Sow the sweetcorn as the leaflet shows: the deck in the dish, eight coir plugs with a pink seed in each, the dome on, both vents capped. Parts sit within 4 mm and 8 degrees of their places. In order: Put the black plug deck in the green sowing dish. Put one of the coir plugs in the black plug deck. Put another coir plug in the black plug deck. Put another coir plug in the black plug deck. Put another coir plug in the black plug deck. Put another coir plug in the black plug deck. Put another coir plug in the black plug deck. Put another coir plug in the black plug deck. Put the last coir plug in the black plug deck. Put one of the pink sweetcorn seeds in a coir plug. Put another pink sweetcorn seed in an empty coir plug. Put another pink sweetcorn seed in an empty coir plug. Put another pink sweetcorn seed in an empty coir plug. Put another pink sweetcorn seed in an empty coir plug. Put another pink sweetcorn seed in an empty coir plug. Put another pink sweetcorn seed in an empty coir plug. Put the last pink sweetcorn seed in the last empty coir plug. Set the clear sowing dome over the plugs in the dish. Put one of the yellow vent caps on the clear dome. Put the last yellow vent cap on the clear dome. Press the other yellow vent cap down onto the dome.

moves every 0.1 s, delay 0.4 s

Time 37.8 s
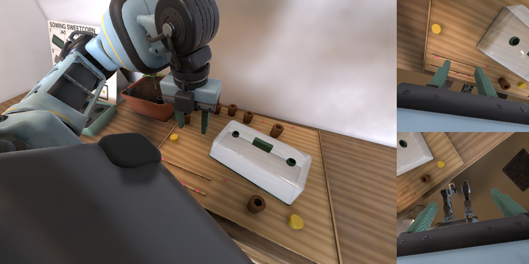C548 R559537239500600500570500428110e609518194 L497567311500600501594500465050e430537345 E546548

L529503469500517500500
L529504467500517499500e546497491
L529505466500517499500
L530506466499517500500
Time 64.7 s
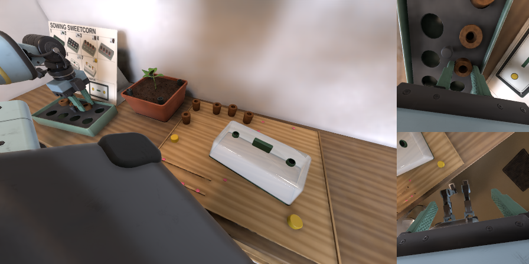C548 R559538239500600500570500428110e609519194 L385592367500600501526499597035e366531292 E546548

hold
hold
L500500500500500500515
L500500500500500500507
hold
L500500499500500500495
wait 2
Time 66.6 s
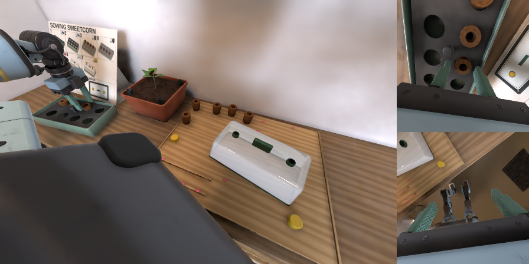C548 R559538239500600500570500428110e610519194 L384589367500600501526500597042e366530292 E546548

L540490484500516500505
L541494483500516500503
L543495483500516500500e502503507
L545495483500517500500
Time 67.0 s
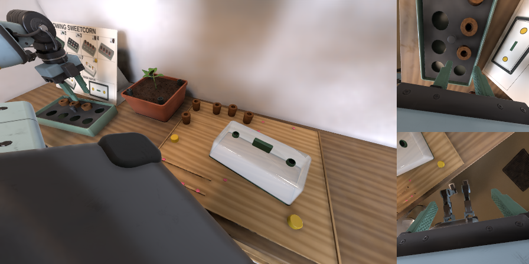C548 R559538239500600500570500428110e610519194 L389578365499600501532500595042e367529292 E546548

L545495483500517500500
L543495482500516501500
L543495482500516501500e509506520
L543496483500516500503
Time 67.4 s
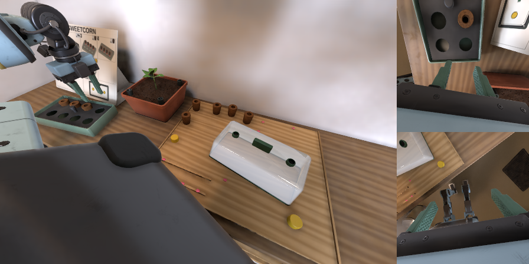C548 R559538240500600500570500428110e610519194 L407574358499600501553499585045e367529293 E546548

L544496483500517500500
L544497483500517500500
L544497483500517500500
L543497483500516500500
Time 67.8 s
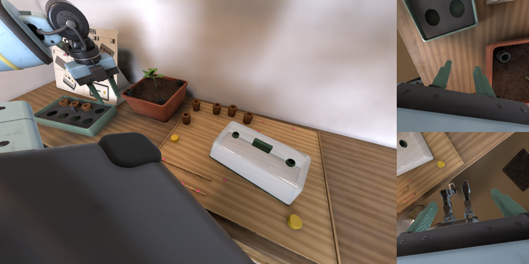C548 R559538239500600500570500428110e609519194 L429571350498600503575500566045e371531302 E546548

L543497484500516500500
L544496486500516500505
L545497490500516500500
L547499494500516500497e547515537
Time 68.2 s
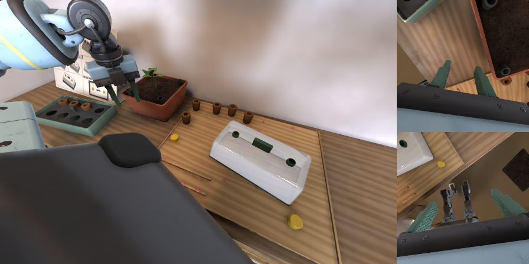C548 R559538239500600500570500428110e609519194 L445570343498600504588500548048e377533312 E546548

L548500499500515500500
L549501503500514499500
L549502507500513499500e549505522
L548500510501512500500e544492517
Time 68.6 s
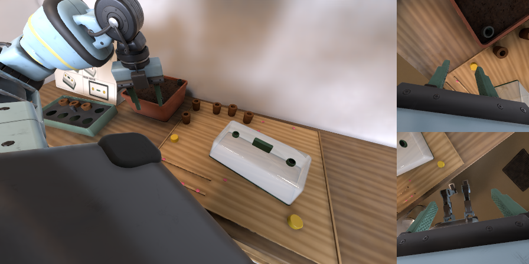C548 R559538239500600500570500428110e609519194 L464568337498600504597500526053e393540329 E546548

L547501512501512500500e540485512
L547503513501512499500e536484509
L546504513501512499500e535482506
L546503512501512500500
